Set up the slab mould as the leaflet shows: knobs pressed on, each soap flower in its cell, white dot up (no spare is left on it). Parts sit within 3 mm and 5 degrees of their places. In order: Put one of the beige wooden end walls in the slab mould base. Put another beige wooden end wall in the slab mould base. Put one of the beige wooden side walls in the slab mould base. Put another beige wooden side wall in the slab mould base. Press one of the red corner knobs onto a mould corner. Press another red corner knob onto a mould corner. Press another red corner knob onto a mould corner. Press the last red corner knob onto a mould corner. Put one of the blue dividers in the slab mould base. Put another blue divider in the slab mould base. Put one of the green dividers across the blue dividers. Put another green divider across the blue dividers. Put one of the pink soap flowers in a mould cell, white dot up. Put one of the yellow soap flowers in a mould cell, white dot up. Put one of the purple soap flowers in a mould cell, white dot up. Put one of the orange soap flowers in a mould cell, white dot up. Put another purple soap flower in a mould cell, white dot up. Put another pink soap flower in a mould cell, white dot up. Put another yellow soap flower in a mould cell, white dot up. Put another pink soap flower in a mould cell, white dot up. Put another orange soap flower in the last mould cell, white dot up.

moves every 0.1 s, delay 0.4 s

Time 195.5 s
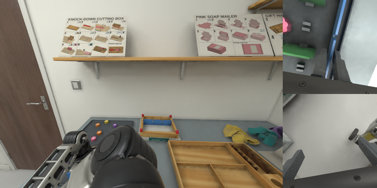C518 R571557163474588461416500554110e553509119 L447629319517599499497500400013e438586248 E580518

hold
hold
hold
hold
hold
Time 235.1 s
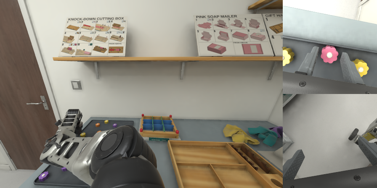C518 R571557163474588461416500554110e553509119 L385633374477597502508500600045e432577310 E580518

L500500500500500500496
hold
L500500500500500500496
hold
L500500500500500500496
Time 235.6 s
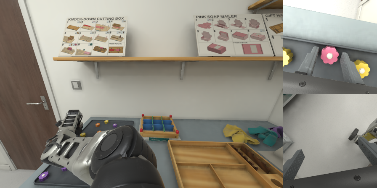C518 R571557163474588461416500554110e553509119 L385633374477597502508500600041e432577310 E580518

hold
L500500500500500500496
hold
hold
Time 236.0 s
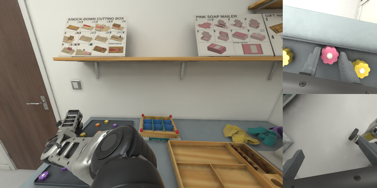C518 R571557163474588461416500554110e553509119 L385633374477597502508500600033e432577310 E580518

hold
L500489500500500500506
L502478501
L511472504500504500500e497496496
L522474508500509500500e498500496
L533482514500513500500e500503498
L539490517499515500500e503505502
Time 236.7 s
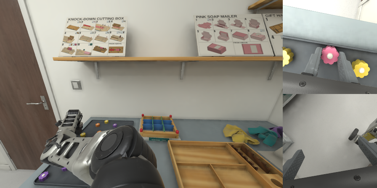C518 R571557163474588461416500554110e553509119 L385630374477597502508500600033e431575309 E580518

L543493519499517499500
L543493519500517499500
L543494518500517500500
L543495518500517500500
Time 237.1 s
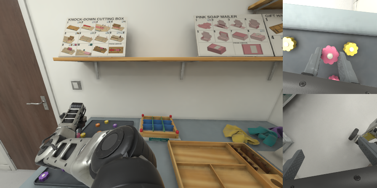C518 R571557163474588461416500554110e553509119 L398620380477597506526500597032e431576308 E580518

L543495518500517499500e508503512
L543495518500517499500e509503513
L543494518500517500500e509500515
L543494518500517500500e510498516
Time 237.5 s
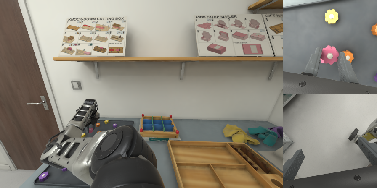C518 R571557163474588461416500554110e553509119 L415617387479597511547500588032e433577311 E580518

L543494519500517500500e510497517
L543494519500517500500e511496518
L543494518500517499500e513496519
L544494518500517499500
